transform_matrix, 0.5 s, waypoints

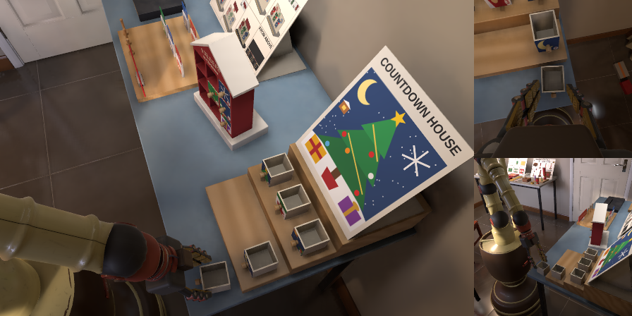R 464 -130 840, 37 -6 -93, -15 -99 0, 61. Base. Camera 474 -325 1639, 18 48 -86, 94 -35 0
matrix: 0.918 -0.152 0.366 0.464 -0.140 -0.988 -0.061 -0.130 0.371 0.005 -0.929 0.840; gripper: 0.061
base: 0.000 0.000 0.000

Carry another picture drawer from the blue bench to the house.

matrix: 0.917 -0.153 0.369 0.465 -0.143 -0.988 -0.054 -0.131 0.373 -0.003 -0.928 0.835; gripper: 0.041
